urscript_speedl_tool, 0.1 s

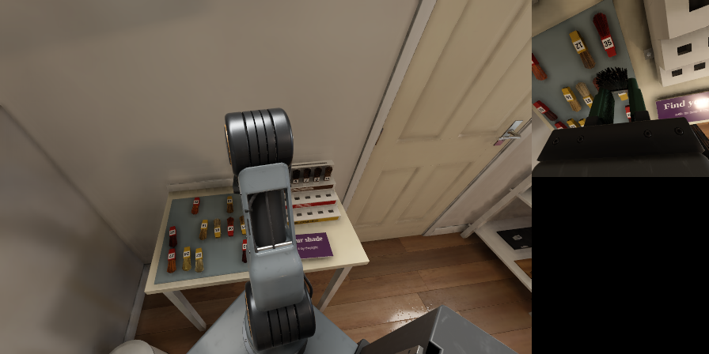R -68 631 553, -3 97 26, 100 4 -2, 23. Base. Head -48 44. Camera 783, 0 70 72, 100 0 0

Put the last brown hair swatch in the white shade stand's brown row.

speedl(in_tool([0.116, 0.218, -0.027, 0.11, 1.23, -0.33]), a=5)
rq_move(218)
set_base([0.000, 0.000, 0.00])
set_head([0.00, 0.00])
